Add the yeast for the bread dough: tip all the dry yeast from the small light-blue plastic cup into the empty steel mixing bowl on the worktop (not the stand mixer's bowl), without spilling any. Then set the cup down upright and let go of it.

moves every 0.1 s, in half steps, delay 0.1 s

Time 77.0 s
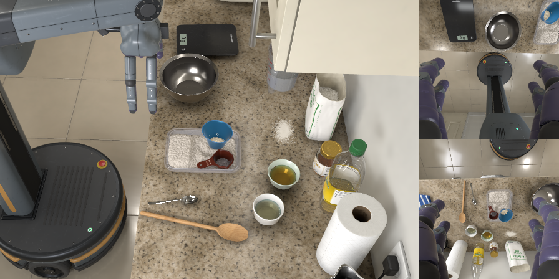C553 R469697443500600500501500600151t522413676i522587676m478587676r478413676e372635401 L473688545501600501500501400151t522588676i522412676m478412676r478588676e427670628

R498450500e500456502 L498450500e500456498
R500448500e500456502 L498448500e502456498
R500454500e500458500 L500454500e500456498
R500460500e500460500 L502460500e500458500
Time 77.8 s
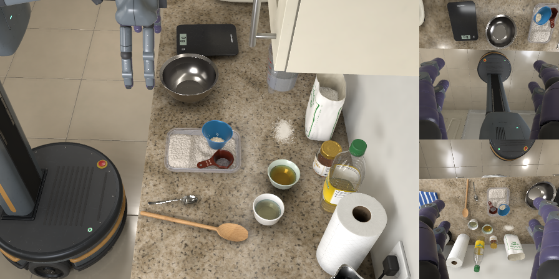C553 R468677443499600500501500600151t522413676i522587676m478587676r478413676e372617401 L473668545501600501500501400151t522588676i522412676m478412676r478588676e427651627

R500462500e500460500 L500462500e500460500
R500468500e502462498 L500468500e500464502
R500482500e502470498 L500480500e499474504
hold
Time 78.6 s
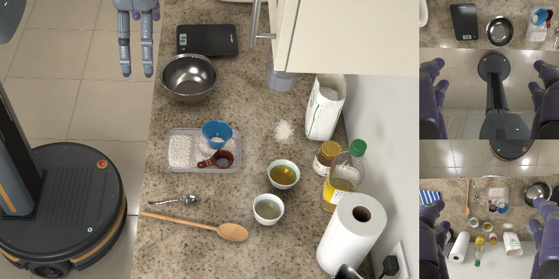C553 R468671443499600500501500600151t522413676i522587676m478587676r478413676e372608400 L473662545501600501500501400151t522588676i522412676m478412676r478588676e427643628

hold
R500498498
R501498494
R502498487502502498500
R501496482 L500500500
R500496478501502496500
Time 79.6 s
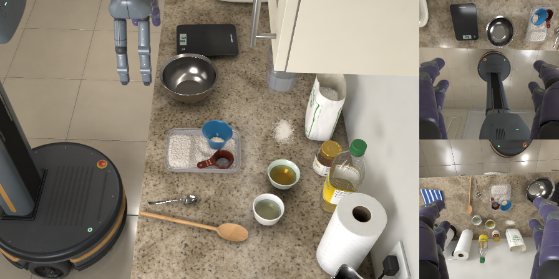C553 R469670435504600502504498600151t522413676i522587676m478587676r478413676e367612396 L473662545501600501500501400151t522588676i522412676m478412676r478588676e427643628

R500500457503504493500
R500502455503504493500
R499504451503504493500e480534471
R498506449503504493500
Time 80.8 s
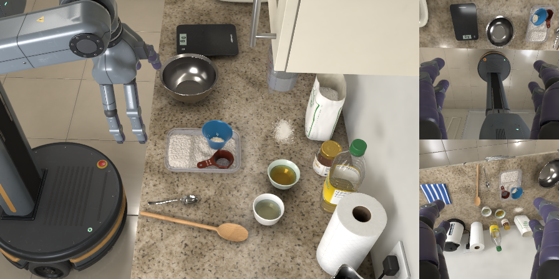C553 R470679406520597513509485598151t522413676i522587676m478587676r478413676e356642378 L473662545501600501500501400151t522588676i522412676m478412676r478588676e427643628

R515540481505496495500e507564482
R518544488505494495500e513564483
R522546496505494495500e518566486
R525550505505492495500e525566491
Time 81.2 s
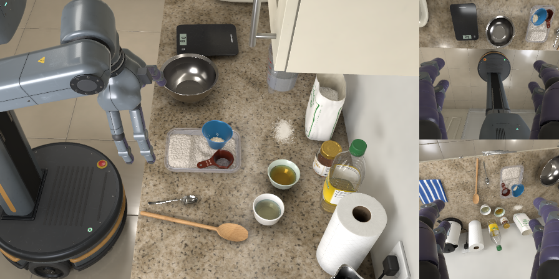C553 R474688402523595518505480598151t522413676i522587676m478587676r478413676e358656374 L473661545501600501500501400151t522588676i522412676m478412676r478588676e427643628

R529554513506490497500
R532558520510490500500
R532568527513488504500e545568502
R533572534514486508500e548560507
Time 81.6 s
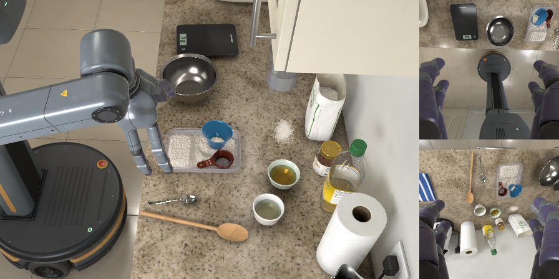C553 R480701406523594526497474596151t522413676i522587676m478587676r478413676e366672374 L473662545501600501500501400151t522588676i522412676m478412676r478588676e427643628

R533576545516484509500e555552510 Le500502500
R533576555514484511500e558552515
R533576567514480511500e567550520
R533570575512478510500e568540524
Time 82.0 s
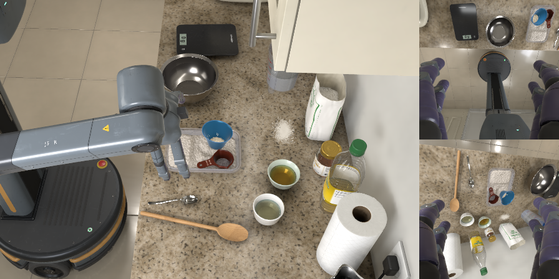C553 R487717416511591539488462592151t522413676i522587676m478587676r478413676e380683377 L473662545501600501500501400151t522588676i522412676m478412676r478588676e427643628

R530566580508478511500e566536528
R528560584506476509500e570526533
R525556587504474509500e570520537
R521550590502474508500e571514539
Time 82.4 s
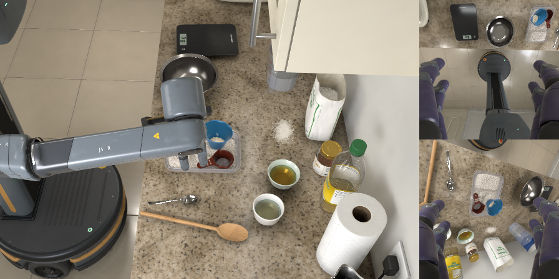C553 R493732434496589546475455585151t522413676i522587676m478587676r478413676e396690385 L473662545501600501500501400151t522588676i522412676m478412676r478588676e427643628

R521544590499474506500e569508542
R519538588495474507500e570502546
R516534584493474505500e568496548
R513528579493472503500e563490551
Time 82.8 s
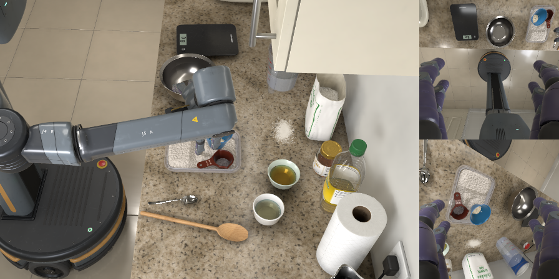C553 R497741454480589542460454579151t522413676i522587676m478587676r478413676e412691395 L473662545501600501500501400151t522588676i522412676m478412676r478588676e427644628

R512524573491474504500e561482551
R510520565486474503500e557478552
R509516559486476501500e553476553
R512510553486476501500e549470554
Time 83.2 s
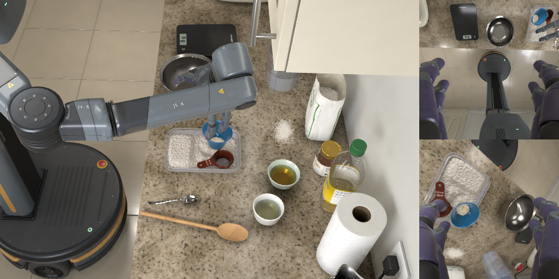C553 R500746468470591530446458573151t522413676i522587676m478587676r478413676e425686407 L473662545501600501500501400151t522588676i522412676m478412676r478588676e427643628

R511510545484476499500e547468554
R511506537482478499500e541468553
R512500530481480498500e536464552
R512498522479480498500e532464551 Le500504498
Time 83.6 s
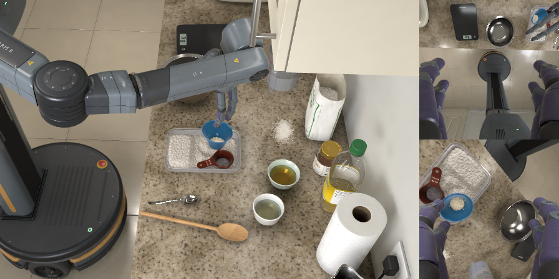C553 R503748477466593512434467567151t522413676i522587676m478587676r478413676e434679419 L473662545501600501500501400151t522588676i522412676m478412676r478588676e427643628

R513496516479480498500e530462549
R514494511481482498500e523464546 Le500504498
R517486505481484496500
R516486501481486496500e517464544
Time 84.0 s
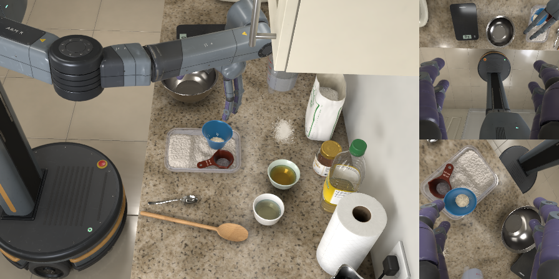C553 R506747480467594494424477561151t522413676i522587676m478587676r478413676e439671429 L473661545501600501500501400151t522588676i522412676m478412676r478588676e427643628

R516488499481486498500 Le500502502
R520482496483488495500e511464539
R517484495483490495500
R519474494485492495500e506464531
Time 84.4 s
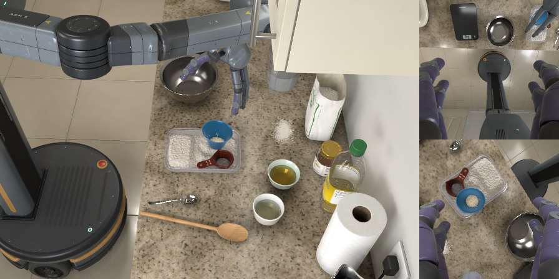C553 R510744478471593477418488556151t522413676i522587676m478587676r478413676e442664437 L473662545501600501500501400151t522588676i522412676m478412676r478588676e427643628

R513482493487492496500
R515478493487492496500e505476526
R513480493489494498500
R511482496491496498500
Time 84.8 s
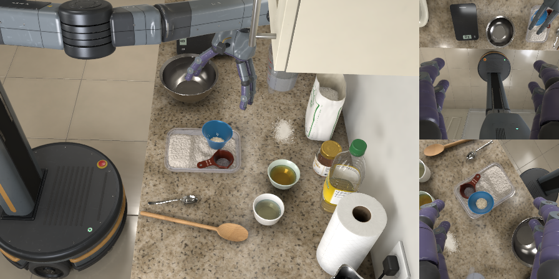C553 R514739477474591467415495552151t522413676i522587676m478587676r478413676e443659443 L473661545501600501500501400151t522588676i522412676m478412676r478588676e427642628

R509488494491496498500e499486516
R507488497493496497500
R506490497496498499500
R504492497
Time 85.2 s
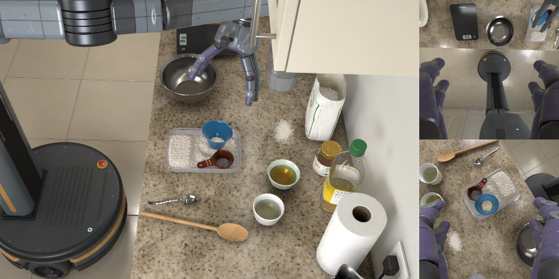C553 R516736476477589461413499550151t522413676i522587676m478587676r478413676e443657446 L473662545501600501500501400151t522588676i522412676m478412676r478588676e427644628

R500498498498500498500
hold
hold
R500504500t500502500i500499500m500499500r500501500
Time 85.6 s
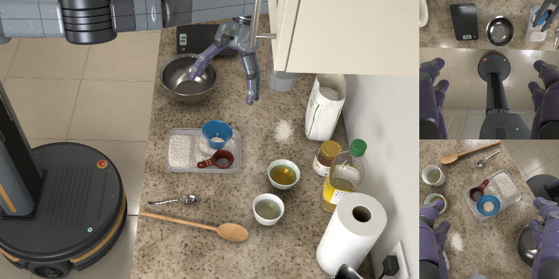C553 R516736475477589460413500550151t522413676i522587676m478587676r478413676e443657446 L473662545501600501500501400151t522588676i522412676m478412676r478588676e427644628

R500508498t500510500i500490500m500490500r500510500
R497518496t500512500i500488500m500488500r500512500
R497526494t500510500i500489500m500489500r500511500
R497534494t500507500i500490500m500490500r500510500
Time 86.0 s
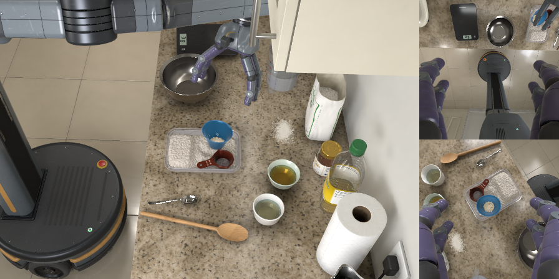C553 R516739475477589460413500550134t522423676i522577676m478577676r478423676e443659445 L473662545501600501500501400151t522588676i522412676m478412676r478588676e427644628

R497540493t500505500i500490500m500490500r500510500
R496546491t500505500i500496500m500496500r500504500
R496552489t500506500i500496500m500496500r500504500
R494554491500502500500t500499500i500496500m500496500r500504500
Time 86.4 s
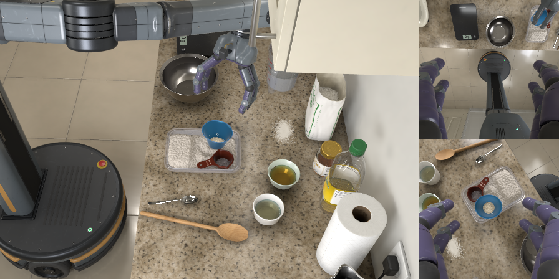C553 R515748473477589460413500550118t522431676i522568676m478568676r478432676e444663444 L473662545501600501500501400151t522588676i522412676m478412676r478588676e427644628

R494554491t500508501i500480500m500480500r500520500
R497556493t500502500i500499500m500499500r500501500
R496556491t500508500i500492500m500492500r500508500
R496554491t500499499i500509499m500509499r500491499
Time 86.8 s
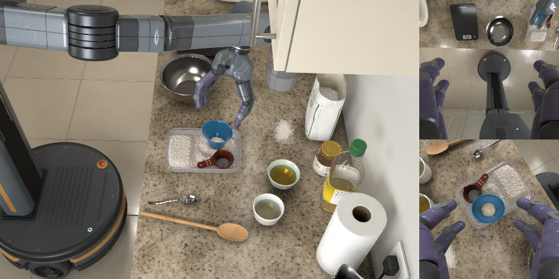C553 R514760471476589460414500551103t522436677i522558677m478558677r478442677e444669445 L473662545501600501500501400151t522588676i522412676m478412676r478588676e427644628

R496550491
R498546492
R498542490i500503500m500503500r500497500
R498536492
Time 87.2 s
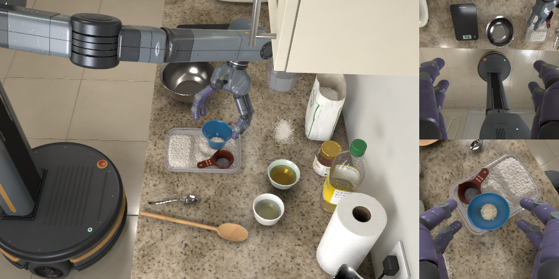C553 R514771469476589460414500551110t522435676i522564676m478564676r478436676e444675445 L473662545501600501500501400151t522588676i522412676m478412676r478588676e427644628

R497530496
R498520498
R498512498
R498506500500502500500
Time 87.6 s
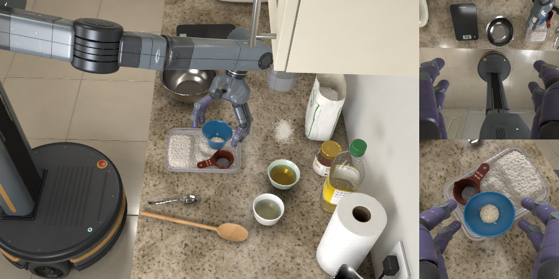C553 R514777468477589460414500550111t522435676i522565676m478565676r478435676e444677446 L473662545501600501500501400151t522588676i522412676m478412676r478588676e427644628

hold
hold
R500498500
hold
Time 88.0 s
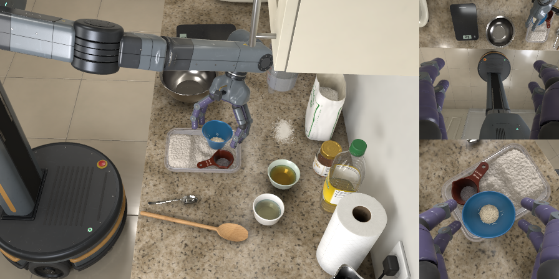C553 R513777468476589460414500551111t522435676i522565676m478565676r478435676e444678446 L473662545501600501500501400151t522588676i522412676m478412676r478588676e427644628

hold
R500504498
R497508496
R497508496
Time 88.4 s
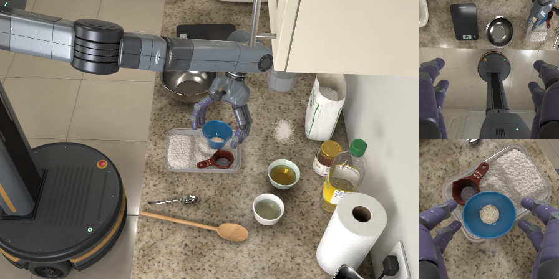C553 R513778468476589460414500551111t522435676i522565676m478565676r478435676e444678446 L473662545501600501500501400151t522588676i522412676m478412676r478588676e427644628

R499506496
hold
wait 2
Rt500507500i500495500m500495500r500505500
hold
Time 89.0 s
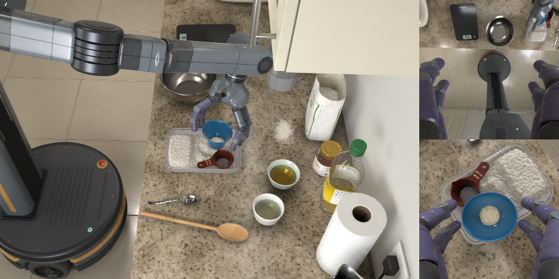C553 R513779467476589460414500551111t522435676i522565676m478565676r478435676e444678446 L473662545501600501500501400151t522588676i522412676m478412676r478588676e427644628

Ri500495500m500495500r500505500
Rt500501500i500495500m500495500r500505500
Ri500495500m500495500r500505500
Rt500501500i500495500m500495500r500505500
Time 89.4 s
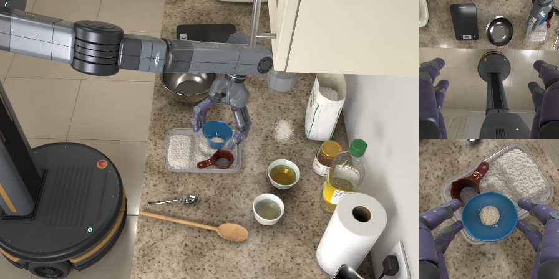C553 R513779467476589460414500551097t522441676i522558676m478558676r478442676e444678446 L473662545501600501500501400151t522588676i522412676m478412676r478588676e427644628

Rt500502500i500495500m500495500r500505500
Rt500503500i500495500m500495500r500505500
Rt500504500i500495500m500495500r500505500
Ri500495500m500495500r500505500
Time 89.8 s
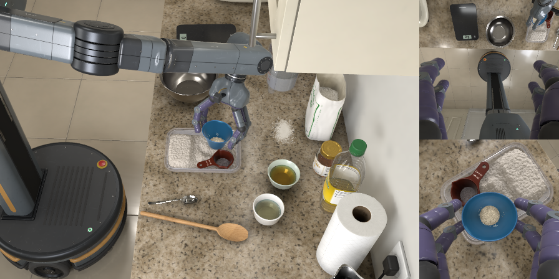C553 R513779467476589460414500551089t522444676i522552676m478552676r478448676e444678445 L473662545501600501500501400151t522588676i522412676m478412676r478588676e427644628

Rt500504500i500495500m500495500r500505500
Rt500505500i500495500m500495500r500505500
Rt500505500i500495500m500495500r500505500
Rt500505500i500495500m500495500r500505500
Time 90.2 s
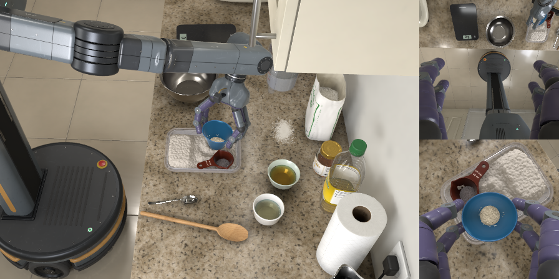C553 R513779467476589460414500551078t522450676i522547676m478547676r478453676e444678445 L473662545501600501500501400151t522588676i522412676m478412676r478588676e427644628

Rt500505500i500495500m500495500r500505500
Rt500505500i500499500m500495500r500505500
Rt500499500m500495500r500505500
Rm500495500r500505500
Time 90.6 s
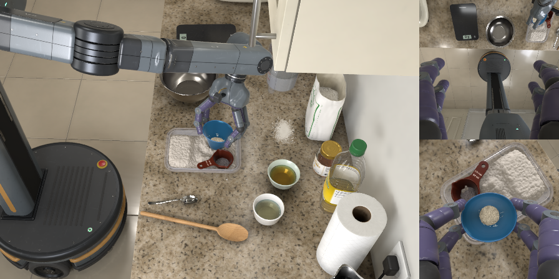C553 R513779467476589460414500551073t522453676i522546676m478541676r478459676e444678445 L473662545501600501500501400151t522588676i522412676m478412676r478588676e427644628

Rt500501500m500499500r500501500
Rt500505499i500494499m500495499r500505499
Rt500509499i500489498m500490498r500510498
Rt500509499i500488498m500488498r500512498
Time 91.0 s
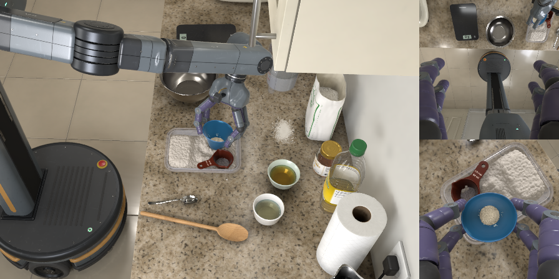C553 R513779467476589460414500551071t522454676i522544676m478540676r478460676e444678445 L473662545501600501500501400151t522588676i522412676m478412676r478588676e427644628

Ri500489499
hold
Rt500506499
hold
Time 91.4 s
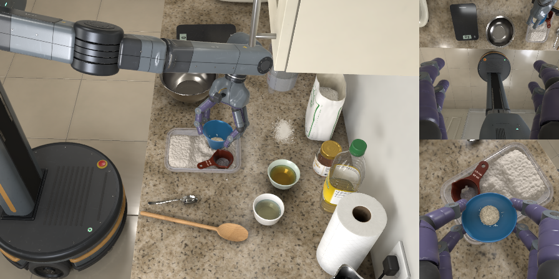C553 R513779467476589460414500551069t522456676i522543676m478539676r478461676e444678446 L473662545501600501500501400151t522588676i522412676m478412676r478588676e427644628

hold
hold
hold
hold
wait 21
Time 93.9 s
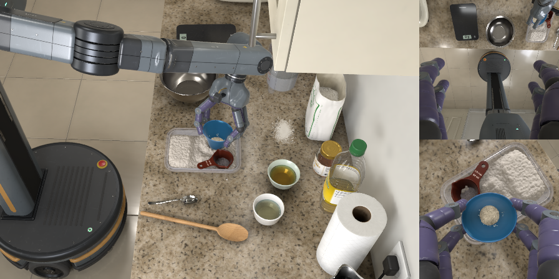C553 R513779467476589460414500551069t522456675i522543676m478539676r478461676e444678446 L473662545501600501500501400151t522588676i522412676m478412676r478588676e427644628

hold
hold
hold
hold
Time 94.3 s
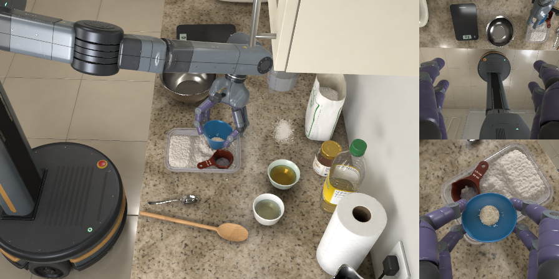C553 R513779467476589460414500551069t522456675i522543676m478539676r478461676e444678446 L473662545501600501500501400151t522588676i522412676m478412676r478588676e427644628

hold
hold
hold
hold
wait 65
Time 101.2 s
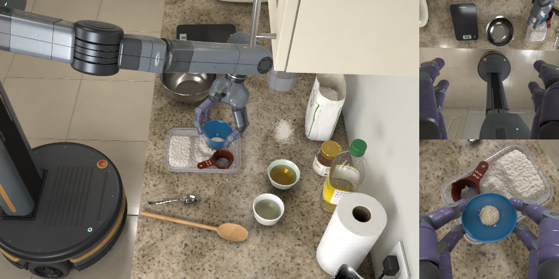C553 R513779467476589460414500551069t522456675i522543676m478539676r478461676e444678446 L473662545501600501500501400151t522588676i522412676m478412676r478588676e427644628

hold
hold
hold
hold
hold
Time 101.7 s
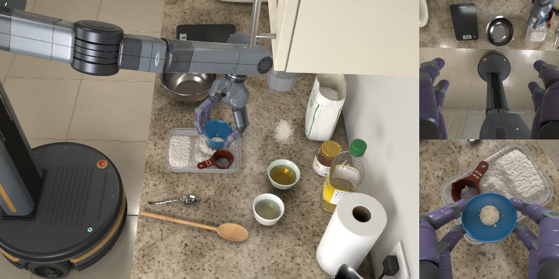C553 R513779467476589460414500551069t522456675i522543676m478539676r478461676e444678446 L473662545501600501500501400151t522588676i522412676m478412676r478588676e427644628

hold
hold
R498498500
R498494500
R500490498
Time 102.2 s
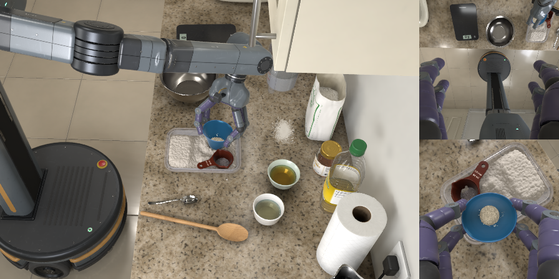C553 R513779467476589460414500551069t522456675i522543676m478539676r478461676e444678445 L473662545501600501500501400151t522588676i522412676m478412676r478588676e427644628

R500486498
R500482498
R500480500
R498478500e499480496
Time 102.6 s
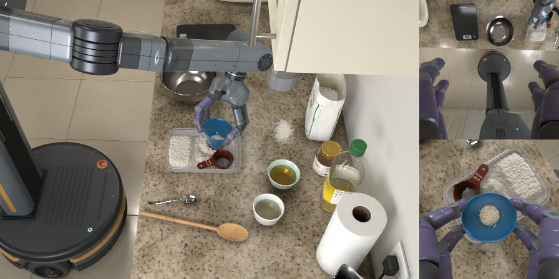C553 R513776467476589460414500551069t522456675i522543676m478539676r478461676e444676444 L473662545501600501500501400151t522588676i522412676m478412676r478588676e427644628

R498476500
R500474500
R500476502
R500474500
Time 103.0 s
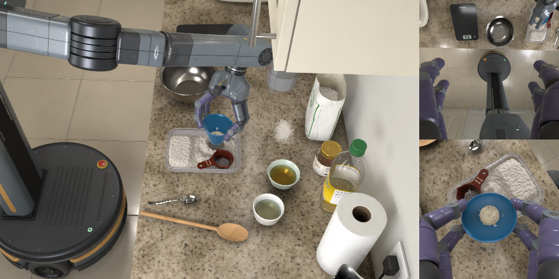C553 R513770467476589461414500551069t522456675i522543676m478539676r478461676e444672443 L473662545501600501500501400151t522588676i522412676m478412676r478588676e427643628

R500474500
R500476500
R500478500
R500480498
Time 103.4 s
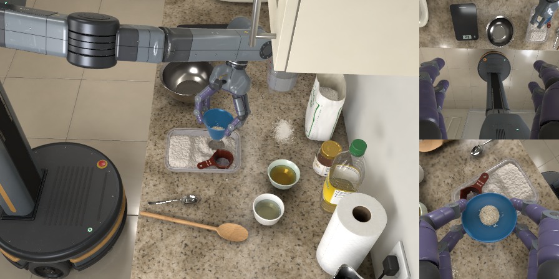C553 R513765467476589461414500551069t522456675i522543676m478539676r478461676e443669442 L473662545501600501500501400151t522588676i522412676m478412676r478588676e427643628

R500484498
R500488500
R500492500
R500496500
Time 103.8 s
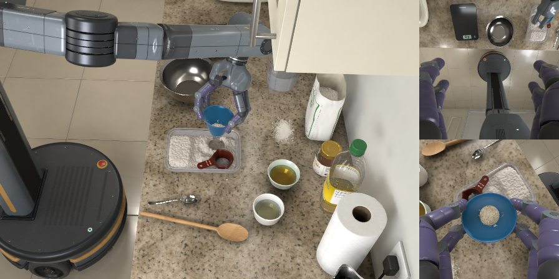C553 R513762467476589461414500551069t522456675i522543676m478539676r478461676e443668441 L473662545501600501500501400151t522588676i522412676m478412676r478588676e427643628

hold
hold
hold
hold
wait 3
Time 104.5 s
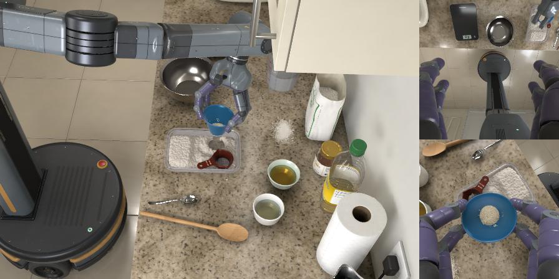C553 R513762467476589460414500551069t522456675i522543676m478539676r478461676e443668441 L473662545501600501500501400151t522588676i522412676m478412676r478588676e427643628

hold
R498496502502500500500
R497494507504500497500
R496492511506500497500
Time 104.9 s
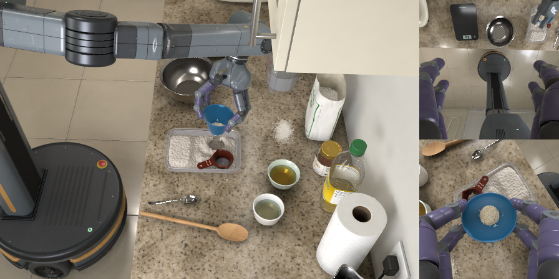C553 R513761468477589462414500551069t522456675i522543676m478539676r478461676e443667440 L473662545501600501500501400151t522588676i522412676m478412676r478588676e427643628

R495490515507500497500
R493484518509502494500
R492482522511502494500
R489482527513500493500
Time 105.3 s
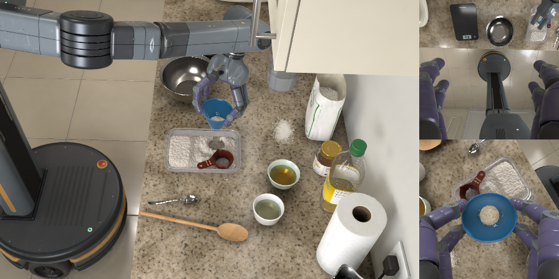C553 R512758472480593468414500552069t522456675i522543676m478539676r478461676e442664436 L473662545501600501500501400151t522588676i522412676m478412676r478588676e427643628

R485480529515502491500
R486478533517502491500
R484480534519502490500
R483482538520502488500
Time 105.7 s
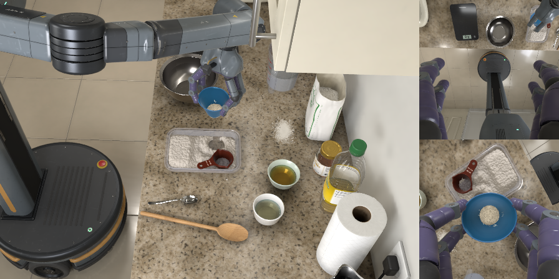C553 R509754479487597479415500553069t522456675i522543676m478539676r478461676e439661428 L473662545501600501500501400151t522588676i522412676m478412676r478588676e427643628

R483482540522504488500
R482484544522504488500
R480490547522504488500
R477492551522504488500
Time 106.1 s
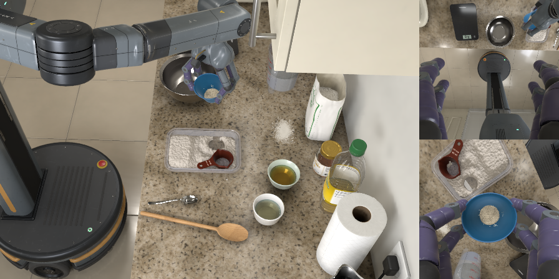C553 R505751490497600495416500555069t522456675i522543676m478539676r478461676e435660420 L473662545501600501500501400151t522588676i522412676m478412676r478588676e427643628

R477496551524504485500e482498469
R477498551524504485500
R475500552524504485500
R477502549524504485500
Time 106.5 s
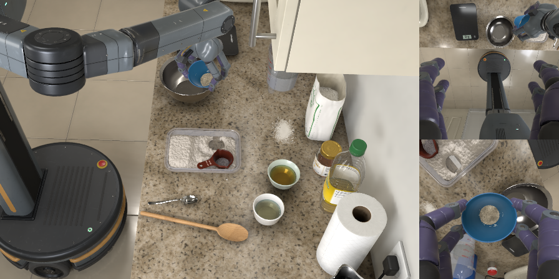C553 R501751502509599512418500558068t522456675i522543676m478539676r478461676e431661414 L473662545501600501500501400151t522588676i522412676m478412676r478588676e427643628

R479504549524504485500
R482506546522504486500
R486506545521504484500
R486506545521504484500
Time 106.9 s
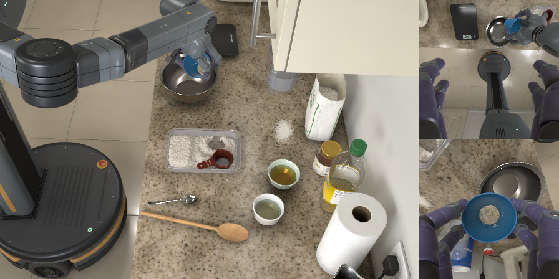C553 R497752513521594527420500560068t522456675i522543676m478539676r478461676e428663409 L473662545501600501500501400151t522588676i522412676m478412676r478588676e427643628

R486506543520504486500
R487508539520504486500
R490510534518502486500
R493508526516502487500
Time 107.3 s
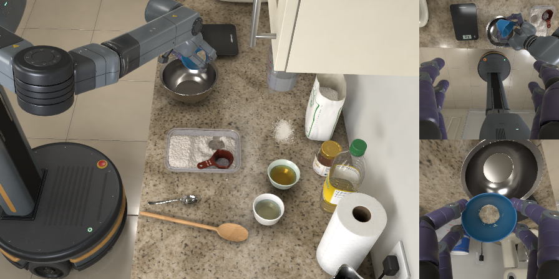C553 R495754522531586539422500562068t522456675i522543676m478539676r478461676e427666407 L473662545501600501500501400151t522588676i522412676m478412676r478588676e427643628

R493506518514502489500e492504489
R494506509514502489500
R493506507513502491500
R495504505509502492500
